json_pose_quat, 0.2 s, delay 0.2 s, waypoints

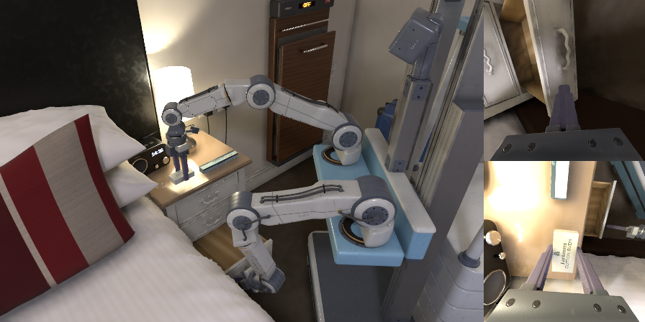R 853 -127 430, -1 0 -100, -71 71 1, 43. L 645 53 76, 51 -51 -69, -48 50 -72, 0. Camera 551 867 1155, 7 -83 -55, -100 -7 -2
{"right": {"position": [0.853, -0.127, 0.430], "rotation": [0.003, 0.384, -0.923, -0.002], "gripper": 0.043}, "left": {"position": [0.645, 0.053, 0.076], "rotation": [0.154, -0.349, 0.851, -0.360], "gripper": 0.000}}

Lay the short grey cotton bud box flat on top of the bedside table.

{"right": {"position": [0.869, -0.140, 0.408], "rotation": [-0.001, 0.385, -0.923, 0.001], "gripper": 0.036}, "left": {"position": [0.645, 0.054, 0.076], "rotation": [0.152, -0.349, 0.852, -0.358]}}
